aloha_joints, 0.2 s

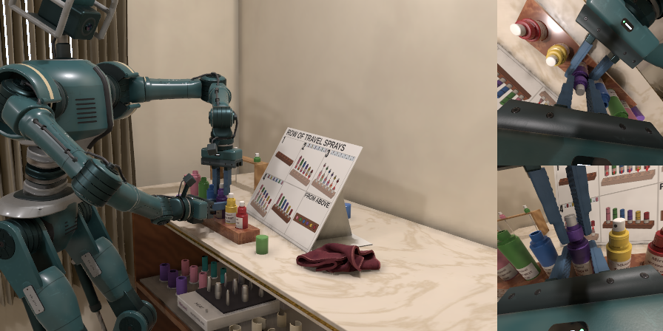R joints 59 18 -111 95 -61 -38 -55, 435 133 73, 55 83 -8, 83 -55 1, 32. L joints 91 37 -103 105 88 -78 147, 433 130 113, 0 0 -100, -98 20 0, 22. Torso joints 407. Base. Camera 956 -1338 497, -28 94 -20, 96 29 0
[1.594, 0.638, -1.797, 1.841, 1.537, -1.359, 2.574, 0.20, 1.037, 0.318, -1.938, 1.657, -1.068, -0.665, -0.965, 0.29, 0.407, 0.000, 0.000, 0.000]

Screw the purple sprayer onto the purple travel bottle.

[1.594, 0.639, -1.811, 1.847, 1.523, -1.346, 2.102, 0.01, 1.031, 0.316, -1.938, 1.648, -1.079, -0.664, -0.954, 0.00, 0.410, 0.000, 0.000, 0.000]
